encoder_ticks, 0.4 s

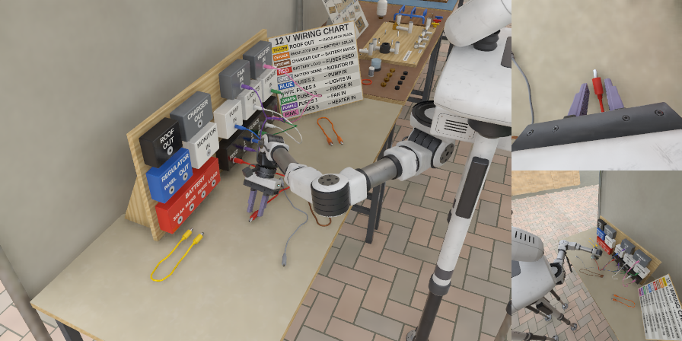R joints -66 90 101 110 117 99 50, 706 199 26, 5 50 -87, 100 -8 0, 30. Torso joints 660. Base. Camera 145 1166 1051, 39 -69 -61, -88 -46 -4
1301,3075,3195,3303,3374,3178,2612,30,660,0,0,2048

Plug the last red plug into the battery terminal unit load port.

1303,3070,3203,3301,3381,3172,2610,30,660,0,0,2048
